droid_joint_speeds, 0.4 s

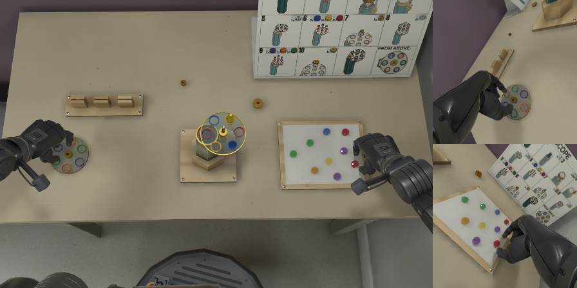R joints 96 66 -106 105 -105 39 -162, 513 -285 45, 0 0 -100, 88 47 0, 15, tips 15 25 125, 15 68 126, 7 44 75, -10 40 66, -22 39 60. L joints 120 108 -124 123 78 -48 -1, 352 420 52, 0 1 -100, -94 33 0, 17, tips 14 -24 124, 15 -70 125, 7 -43 74, -10 -41 66, -22 -39 59. Torso joints 230. Base. Camera 139 -16 1091, 30 7 -95, 25 -97 1

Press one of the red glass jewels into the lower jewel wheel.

[-0.03, -0.01, -0.01, 0.00, -0.05, -0.03, 0.04, 0.84, 0.000, 0.000, 0.000, 0.000, 0.000, 0.000, 0.000, 0.000, 0.000, 0.000, 0.000, 0.000, 0.000, 0.000, 0.000, 0.00, 0.00, 0.00, 0.00, 0.00, 0.00, 0.00, 0.82, 0.000, 0.000, 0.000, 0.000, 0.000, 0.000, 0.000, 0.000, 0.000, 0.000, 0.000, 0.000, 0.000, 0.000, 0.000, 0.000, 0.000, 0.000, 0.000]
